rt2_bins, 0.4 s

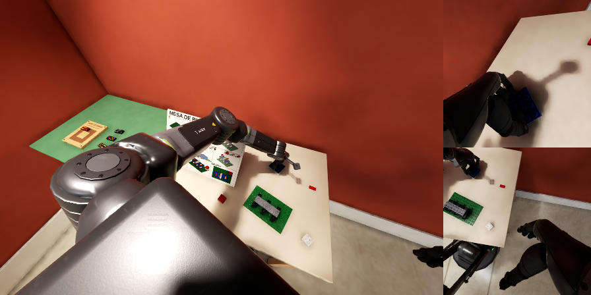R 333 -330 302, -57 29 -77, 81 8 -58, 96, tips 15 -12 123, 21 106 124, 4 106 125, -13 107 122, -28 104 102. L 579 83 13, -8 2 -100, -98 17 8, 24, tips 17 -20 107, 17 -72 108, 7 -45 63, -10 -43 56, -22 -41 51. Base. Head 40 52. Camera 50 46 724, 47 40 -79, 64 -77 0

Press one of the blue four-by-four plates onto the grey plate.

0 128 128 128 128 128 128 0 128 128 128 128 128 128 128 128 128 128 128 128 128 128 128 129 128 129 128 128 128 232 129 127 128 129 129 128 128 128 128 128 128 128 128 128 128 128 128 128 128 128
